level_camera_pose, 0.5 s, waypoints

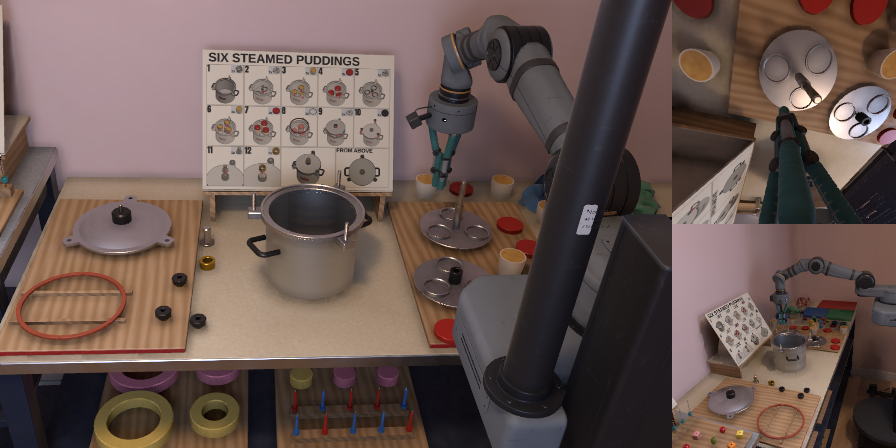R 276 738 1347, 0 100 0, 91 0 -41, 2. Base. Camera 864, 4 54 84, 100 -7 0
R569684587500600500591500459002 B500500500

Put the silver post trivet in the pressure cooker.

R581684582500600500591500459036
